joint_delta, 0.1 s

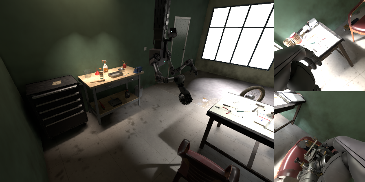R joints 42 36 70 26 -79 4, 616 -581 365, 0 0 -100, 96 -29 0, 96, tips 15 -16 121, 27 116 119, 5 115 122, -16 109 121, -40 102 103. L joints 19 10 123 20 -105 -6, 498 273 346, 0 0 -100, -96 29 0, 70, tips 14 -4 124, 24 -89 125, 5 -89 125, -11 -40 66, -27 -38 59. Torso joints 562. Base. Camera 843 -1748 1037, -51 72 -47, 81 58 0

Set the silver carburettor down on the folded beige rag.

R509496493494498496500t500526504i505479507m500489501r493493502l500500500 L503502496503503501501t500500500i500499500r500500500l500500499 B482498482
